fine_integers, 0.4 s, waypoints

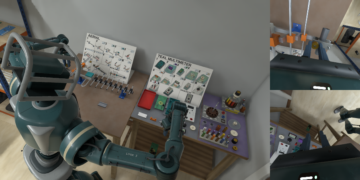R 461 -381 182, 0 0 -100, -92 39 0, 32. L 408 507 132, 0 0 -100, -42 91 0, 23. Base. Camera -141 -558 1056, 57 42 -71, 68 -73 11
46069,-38133,18188,-17408,26151,29,3170,40776,50707,13204,-6800,30662,-7,2255,0,0,0

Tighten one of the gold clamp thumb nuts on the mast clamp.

46066,-38113,18221,-17407,26152,24,3169,40776,50707,13205,-18801,25155,4,3755,0,5,0
